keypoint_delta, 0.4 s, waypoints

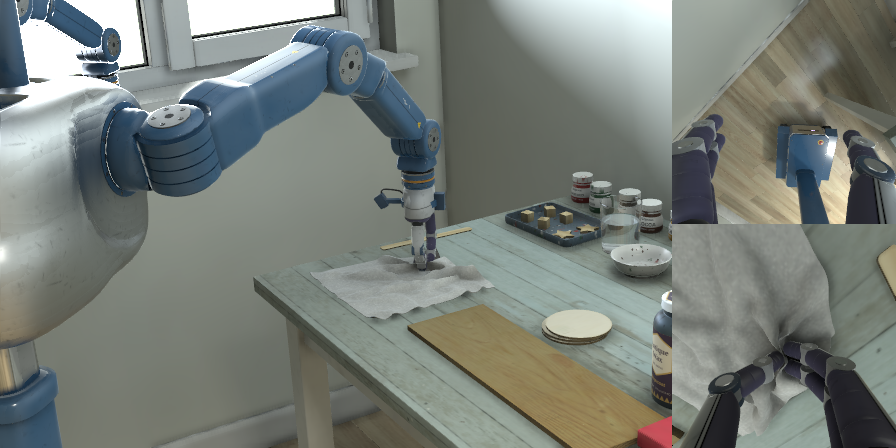R 103 742 1813, 0 100 0, 24 0 97, 0, tips 0 -8 145, 12 7 146, -12 7 146. L -485 572 2031, 0 100 0, 95 0 -31, 126, tips 0 75 145, 12 -74 147, -12 -74 147. Camera 759, -3 34 94, 100 8 0

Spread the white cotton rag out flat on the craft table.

R500504497499499499499499499t500506501i500494500m500494500 L501500500499501501499500501
